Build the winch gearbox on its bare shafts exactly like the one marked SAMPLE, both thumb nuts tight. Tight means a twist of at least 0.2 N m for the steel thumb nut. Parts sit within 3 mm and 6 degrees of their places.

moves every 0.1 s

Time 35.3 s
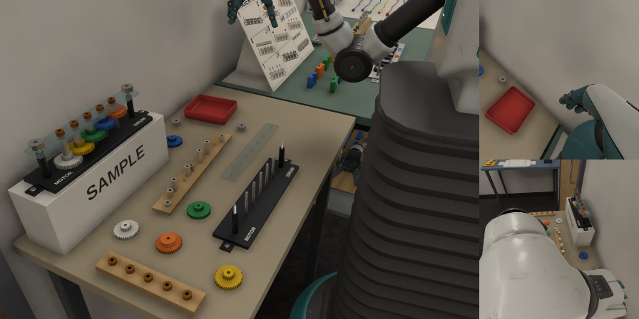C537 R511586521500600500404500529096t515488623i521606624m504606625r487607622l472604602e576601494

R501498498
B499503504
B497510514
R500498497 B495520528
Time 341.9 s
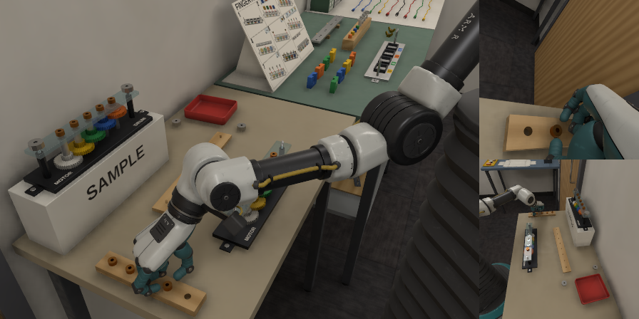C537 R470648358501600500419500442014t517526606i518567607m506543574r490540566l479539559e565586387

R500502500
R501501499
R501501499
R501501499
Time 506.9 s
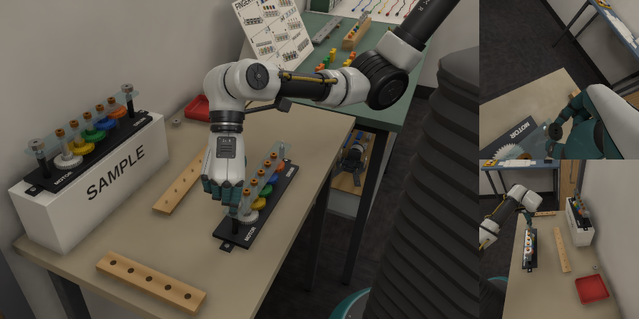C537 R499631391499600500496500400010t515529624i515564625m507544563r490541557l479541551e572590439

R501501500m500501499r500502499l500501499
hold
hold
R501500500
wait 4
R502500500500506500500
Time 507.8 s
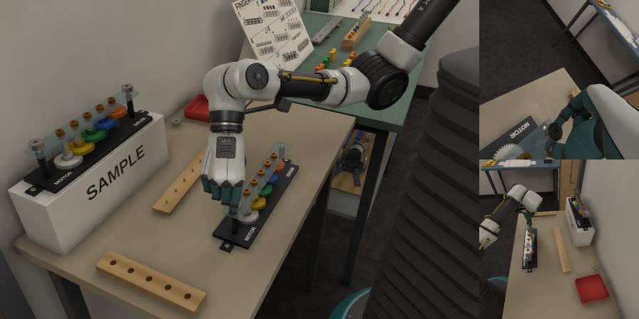C537 R498631391499600501495500400010t515529624i515564625m507545562r490543556l478542550e572590439

R501501500500518500500
R501501501500528500500
R501500501500531500500
R501500500500528500500
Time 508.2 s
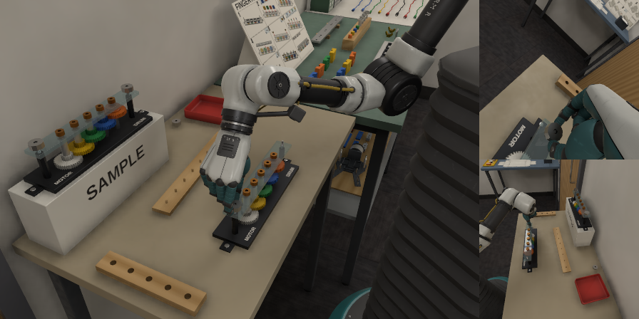C537 R498631392500600501459501409009t512531624i515564625m507545562r490543556l478542550e579594439

R502500500500525501500t506511497
R502500499500525501500
R502500498500524500500
R502500498500523500500t508510498
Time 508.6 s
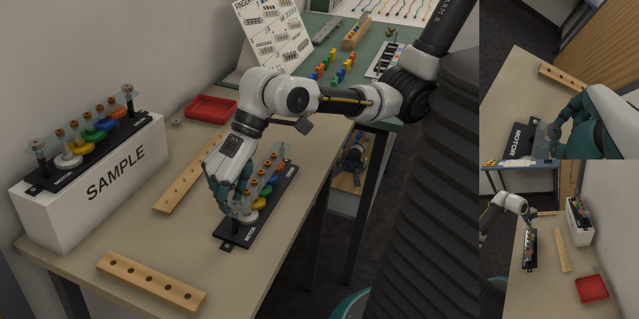C537 R498632392500600501431501427008t510531623i516563625m507545562r490543556l478542550e587596435

R502500499500522501500
R502501499500522500500t511511497
R502501498500522500500
R503501497500515500500
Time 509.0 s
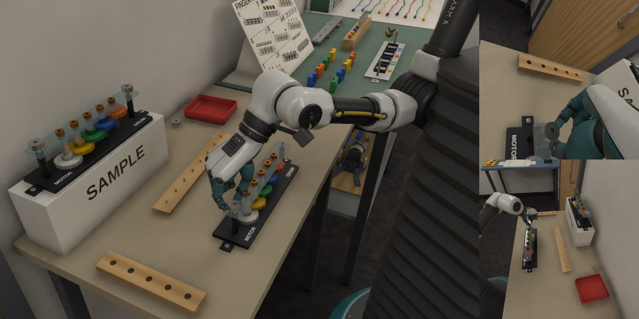C537 R498632393500600501413500451005t510532623i516560624m507545562r490543556l478542550e592597429

Ri501493499
hold
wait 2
R501499499500500500500t507506499i500496499
Rt501501500i500499500
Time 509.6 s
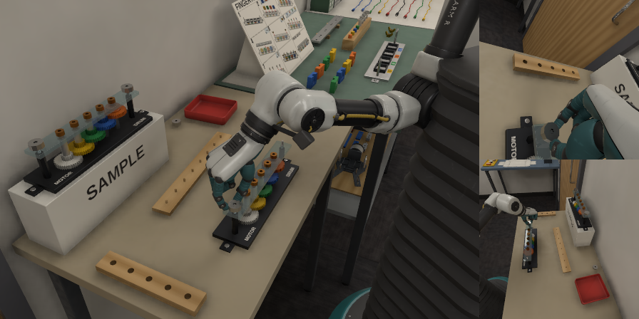C537 R497631393499600501412500453005t511532623i516560625m507545562r490543556l478542550e593597428

Rt500498500i500502500
Rt499496500i500504500
Rt500495500i500505500
hold
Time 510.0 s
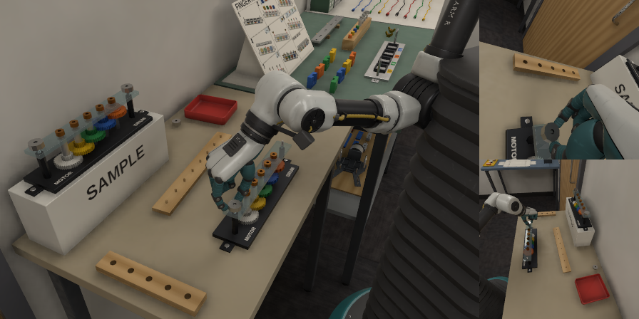C537 R498632393499600501412500453010t509528623i516563624m507545562r490543556l478542550e593597428

Rt501498500i500504500
hold
Ri500501500
hold
Rt501500500i500499500
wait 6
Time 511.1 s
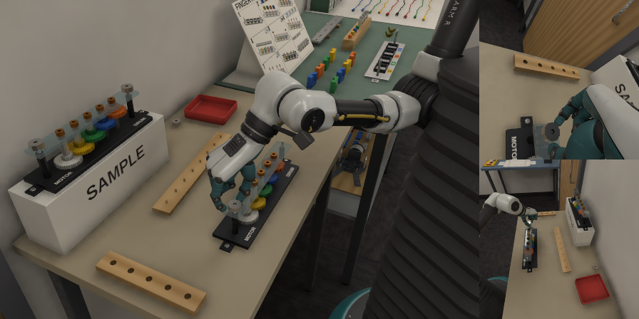C537 R498632393499600501412500453013t510527623i516566624m507545562r490543556l478542550e593597429

R501498499500497500500
R502498499500489500500
R502498500500482500500m500500501
R502498501500480500500t502498501i500502501m500499505r500499502l500499501
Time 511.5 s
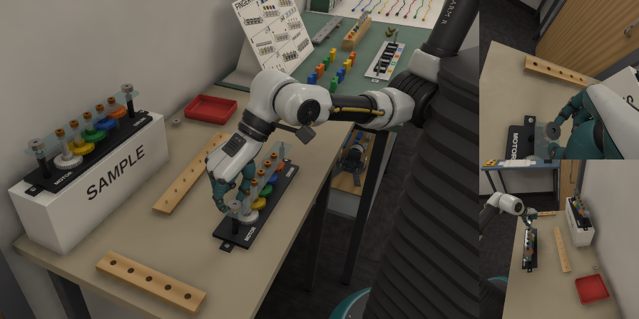C537 R498632393499600501421500438013t511527623i516566624m507545563r490543556l478542550e591597431

R502498500500479500500t503498501i500503501m500499506r500498506l501498505
R502499499500478500500t503498501i499503501m499500506r500499504l500498504
R502499500500477500500m499499505r500499503
R502499500500476500500r500500502l500500502
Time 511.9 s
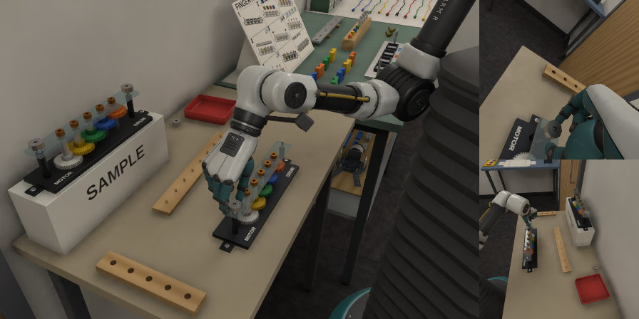C537 R499631393499600501445500417016t514525624i515569626m506544570r490541561l478540555e585596437

R502499500500475500500m500500502
R502499500500474499500m500500501r500500502
R502499501500471499500t500499500r500500502l500500502
R502499501499469499500
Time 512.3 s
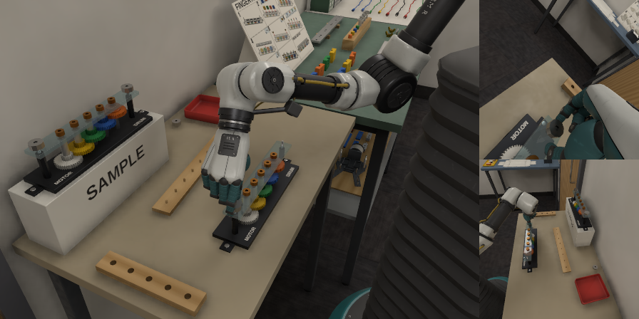C537 R499631393499600501482501402017t514525624i515571626m506543572r490541563l478540557e577593441

R502499501499477500500i501497499
R501499501500489500500
R502499500i501496499r500499500
Ri501495499
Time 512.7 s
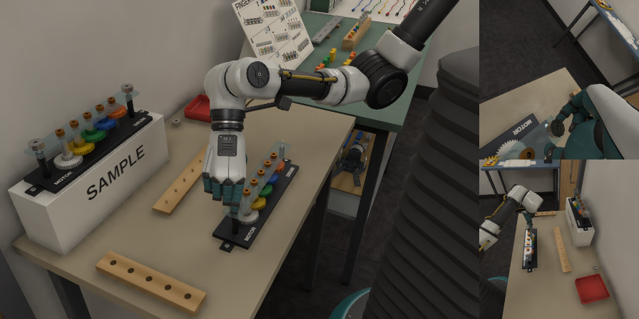C537 R499631393499600500497500400018t515525624i515571625m506543572r490540564l478540558e572591441

hold
R502499500t499499501
Ri500494499
hold
R502499500i500494499
Ri501493499
hold
Rt501506500i501498500m500500503r500500502l501499502
Ri500499500
Rt501507500i500500499r500500502
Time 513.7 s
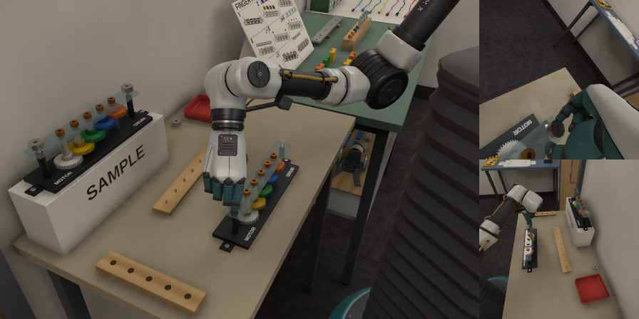C537 R499631393499600501497501400015t514528625i515572626m506543574r490540565l479539559e572591441

R502500499t501506500i500499500
Rt500506500
Rt500507499i501500500
R501500498t501508499i500500499
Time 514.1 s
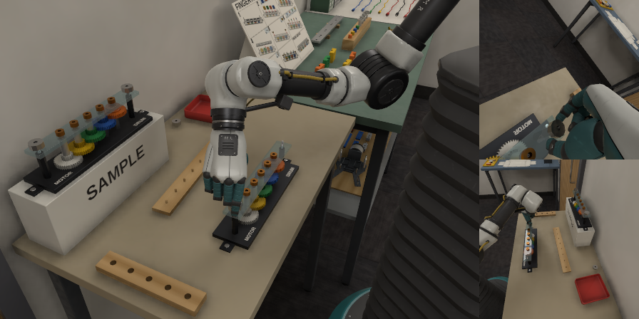C537 R499631393499600501497501400010t514533625i515573626m506543574r490540566l479539560e572591440

Rt501507499
hold
Rt501502499i500498500
Rt501507497i501493499m500500498r500500498l500500499
Rt501512496i501488498m500500497r500500497l500500497
Rt501512496i501488498m500500497l501500497
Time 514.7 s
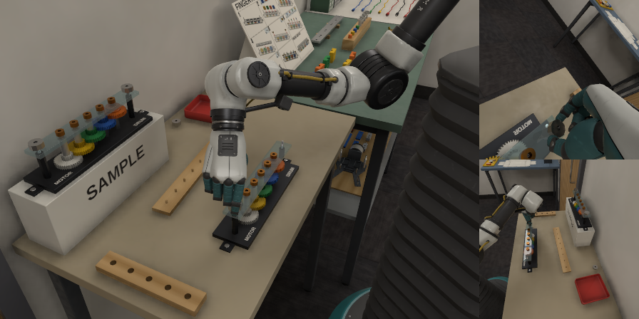C537 R499631393499600501497501400006t515536624i515571625m506543572r490540564l479539558e572591440

Rm500500497r500500497
Rm500500497r500500497l501501497
R501500499m500500497
Rm500500497r500500497
Rm500500497r500500497l500500498
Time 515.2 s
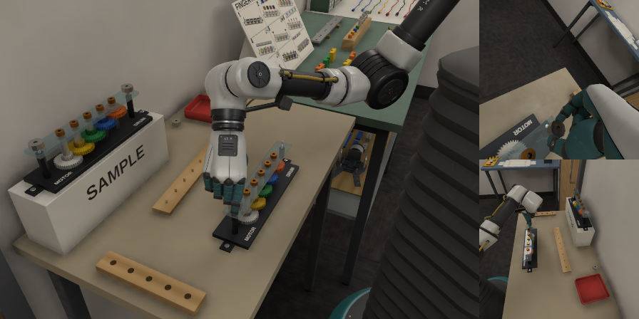C537 R499631393499600500497500400006t515536624i515571625m506543568r490540560l480540554e572591440

hold
Rm500500497r500501498l500500498
hold
hold
Rm500501498r499501499l500501499
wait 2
Rm500501499r500501499l500501499
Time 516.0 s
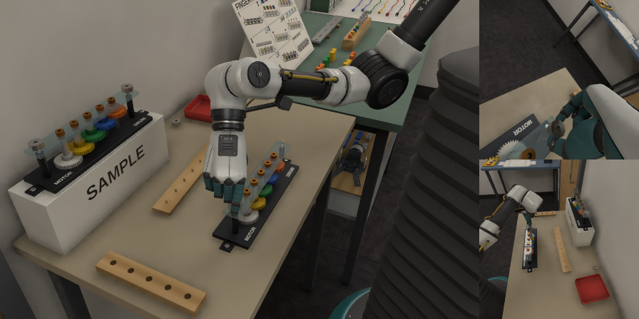C537 R499631393499600501497500400007t515536624i515571625m506545562r490542556l478541551e572591440

hold
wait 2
R501500499500504500500
R501500499500516500500
R502500499500528500500
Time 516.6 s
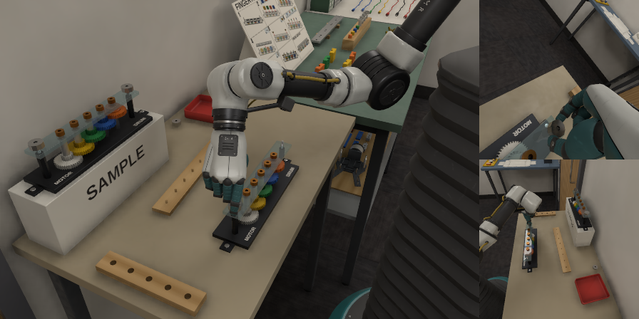C537 R499631393499600501488501401007t514536624i515571625m506545562r490542556l478542551e574592441

R502500499500531501500
R500499500500521501500t505512496r500501500
R499499500
R499499500500503500500
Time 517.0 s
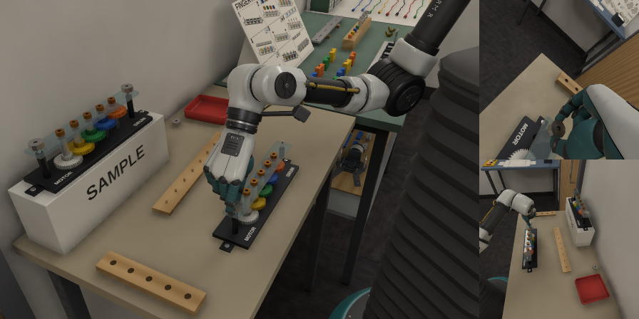C537 R500631393499600501460500408007t511536624i516571625m506545562r490543556l478542551e581595440

R499499500t508512497
hold
Rt503506498i500495499
Rt498500500i501500500
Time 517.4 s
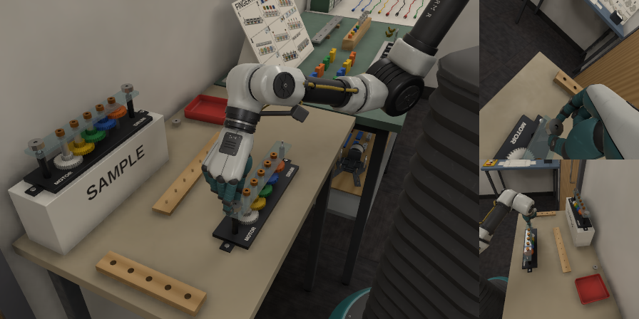C537 R499631393499600501459500409006t514537624i515571625m506545562r490543556l478542551e581595440

Rt498497500i501502500
Rt498496500i501503500
hold
hold
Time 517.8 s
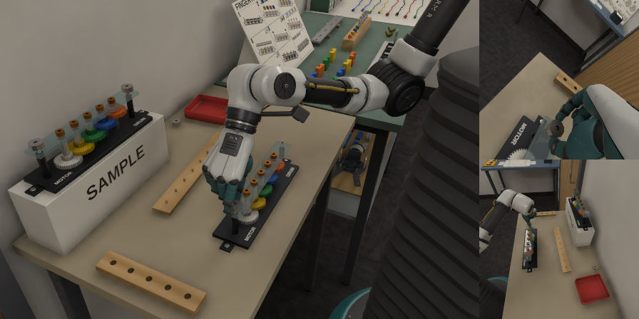C537 R499631393499600501459500409011t511533624i516574625m506545562r490543556l478542551e581595440

Ri500498500
Rt500498500i500495500
Ri500494500
hold
Ri500496500
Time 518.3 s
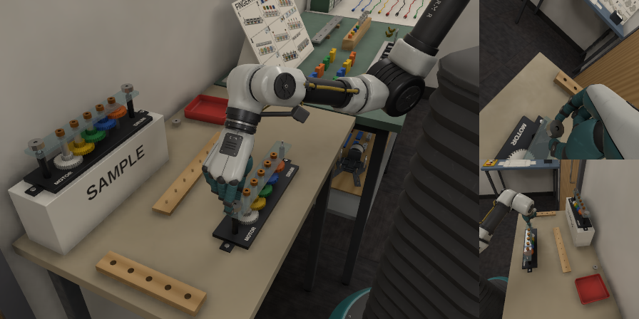C537 R499631393499600501459500409011t511532623i516571626m506545562r490543556l478542551e581595440

Ri500496499
Ri500495499
hold
Ri500495499
hold
Rt500499501i501494499
hold
Ri501494499
Ri501493499
R501498500
hold
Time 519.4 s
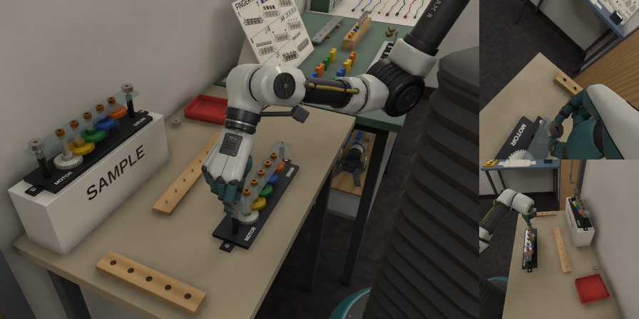C537 R499631393499600501459500409010t511532624i516569625m506545562r490543556l478542551e581595440

hold
Ri500493499
hold
Rt499498500i500495499
Rt499498499
Ri501495498
hold
Ri501495498
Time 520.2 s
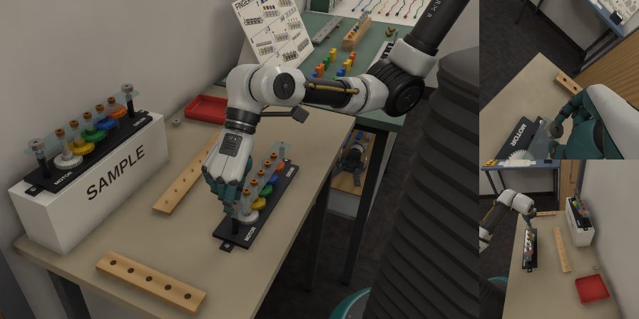C537 R499631393500600501459500409012t511530624i516569625m506545562r490543556l478542551e581595440

Rt501501501
Rt501501500i501495499
hold
Ri501495499
hold
hold
hold
hold
hold
hold
Ri500495499
Ri500495500
hold
hold
hold
hold
Ri500496499
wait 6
Ri501496498
hold
hold
hold
hold
Ri500496500
R501498498
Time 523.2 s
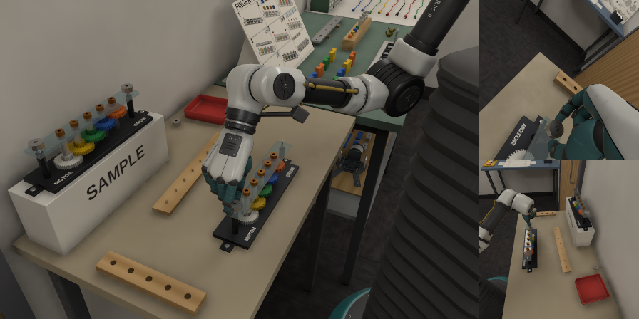C537 R499631393500600501459501409012t512531623i516570625m506545562r490543556l478542551e581595440

R501498497500498500500t499500501
R500497496
R500497495499498500500
R500498496
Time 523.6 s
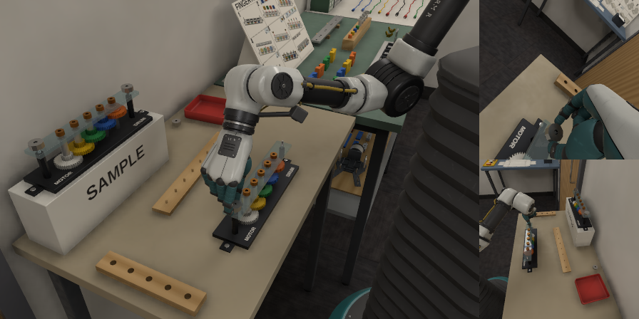C537 R499631391500600500461500408012t510528625i516566624m506545562r490543556l478542551e580594439

Ri500501500
Rt501503499i500503501
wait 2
Rt501504499i500501500
hold
Rt501505498
hold
Rt501506498
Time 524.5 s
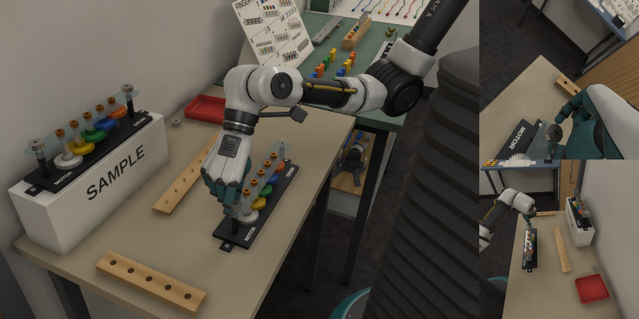C537 R499631391500600500461500408014t511528624i516570625m506545562r490543556l478542551e580594439

hold
Rt504500500i499496500m500498512r500497510l501497509
Rt504499501
Rt504499501i499496500
Rt503499500i500496500m500501503
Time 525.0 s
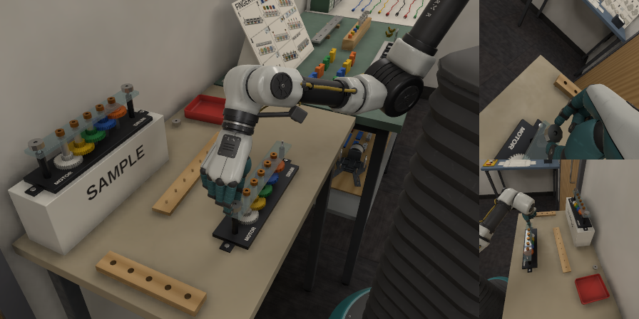C537 R499631391500600500461500408013t513526624i515566625m506543574r490540566l479539559e580594439

Ri500495500
Ri500495500
Ri500497500
Rt502512498i502490497m500500499r500500499l500501499
Rt503523493i504480492m500500497r500500497l500500498
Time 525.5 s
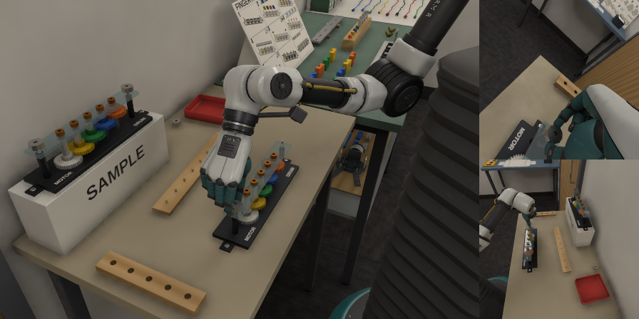C537 R499631391500600500461500408012t514526624i515563626m506544574r490540566l479539559e580594439

Rt504532488i506471486l500500497
Rt504533487i505470485m500500497r500500497l501500497
Rt504535485i506467483m500500497r500500497
Rt505538482i507465480m500500497r500500497l501501497
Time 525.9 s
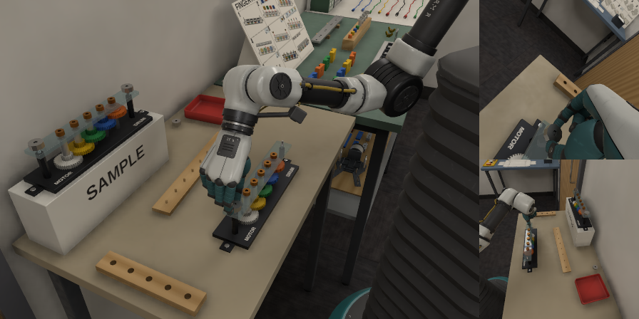C537 R498631391500600500461500408009t514528624i516561625m507544570r490540562l480539556e580594439

Ri507464480m500500497r500500497
Rt506538482m500500497r500500497l500500498
Rm500500497r500501497l500500498
R502498499500501500500
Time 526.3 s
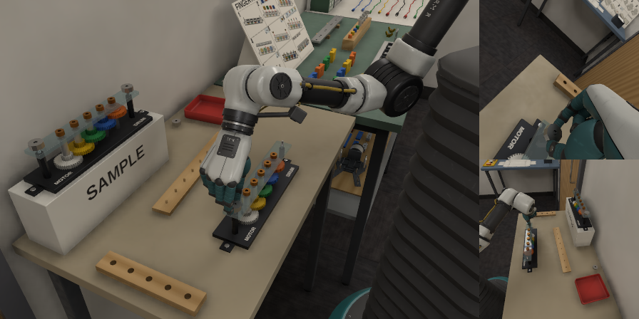C537 R498631391499600500461500408008t514529624i516561625m507544566r490540559l479539553e580594439

R502498499500504500500m500500497
R503498499500505500500r499501498l500501499
R503498499500506499500
R502498499500506499500m500501499
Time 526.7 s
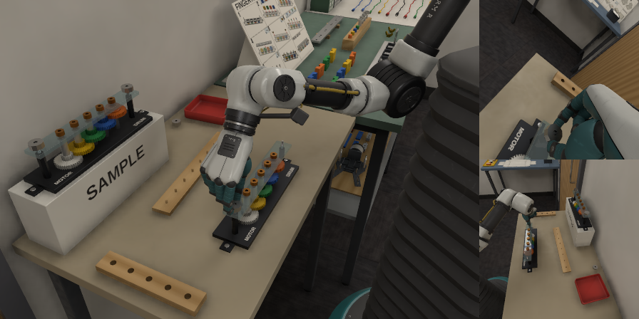C537 R498631391500600500455500411008t512529623i516561625m507544564r490541557l479540552e581595438

R502498499500505500500r500502499l500501499
R502498499500505501500
R502498499500506500500
R502498499500506500500
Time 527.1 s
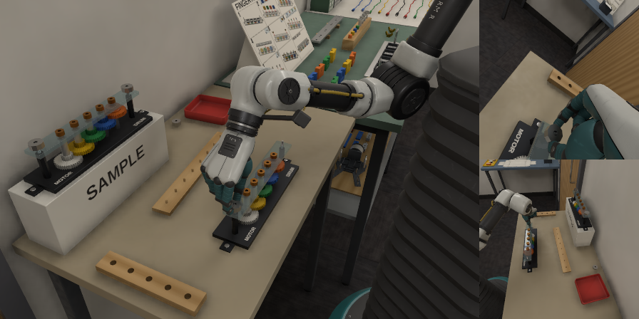C537 R498631391500600500448500414008t511529623i516561625m507545563r490543556l478541551e583595437

R502498499501506500500t510537483
R502498500501506500500
R502498500500505500500t512537483
R502498500500505500500
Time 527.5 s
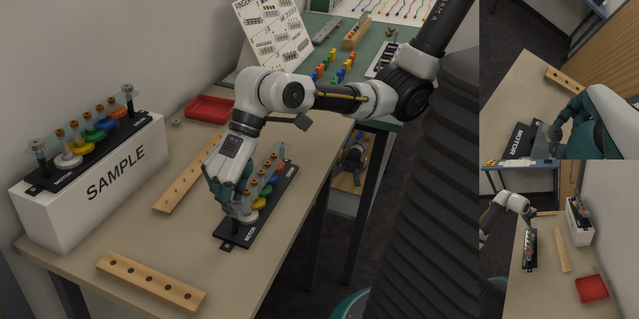C537 R499631391500600500442500419008t510529623i516561625m507545563r490543556l478541551e585596436

R502498499500506500500
R502498499500506500500
R502498500500506500500t513538482
R502498500500506500500
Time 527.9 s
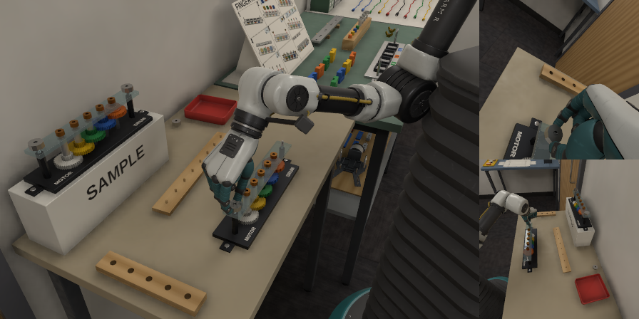C537 R498631391500600500436500423008t510530623i516561625m507545563r490543556l478541551e586596435

R502498499501506500500
R503498499501506500500
R503498499500506500500t515538482i507465480
R503498499500505500500
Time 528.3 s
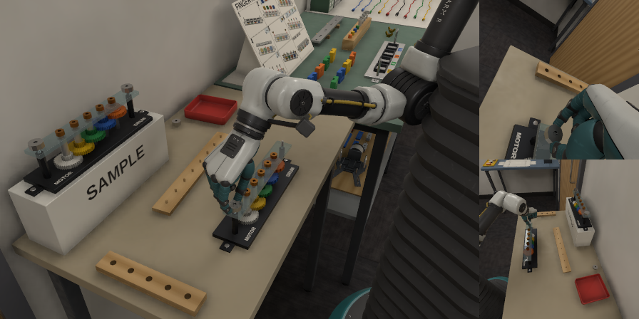C537 R498631391500600500430500429008t509530623i516561625m507545563r490543556l478541551e588597434

R503498499500503500500
R503498499500503500500t517538482i507466481
hold
R503498499500502500500
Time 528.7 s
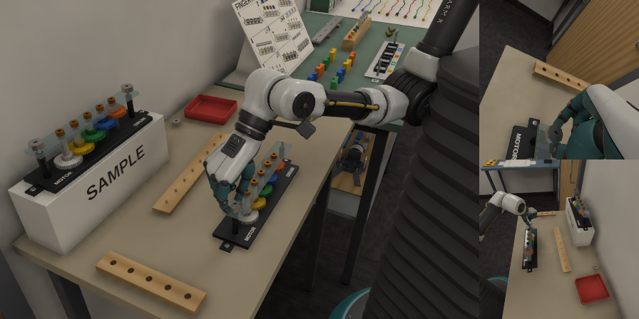C537 R498631391500600500427500431008t509530623i516561625m507545563r490543556l478541551e589597433

R503498499500503500500
Rt517538481
R503498499500503500500
hold
